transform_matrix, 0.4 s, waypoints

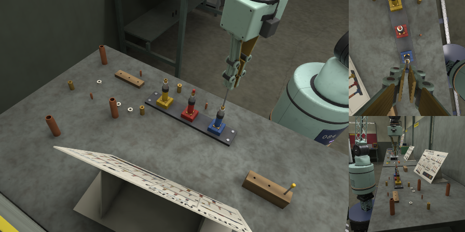R 80 -507 247, 0 0 -100, -41 91 0, 8. Base. Camera 545 -819 699, -62 20 -76, 23 97 6
matrix: -0.910 -0.414 0.005 0.080 -0.414 0.910 0.005 -0.507 -0.006 0.002 -1.000 0.247; gripper: 0.008
base: 0.000 0.000 0.000

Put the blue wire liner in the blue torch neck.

matrix: -0.911 -0.413 0.000 0.080 -0.413 0.911 0.000 -0.505 0.000 0.000 -1.000 0.190; gripper: 0.000
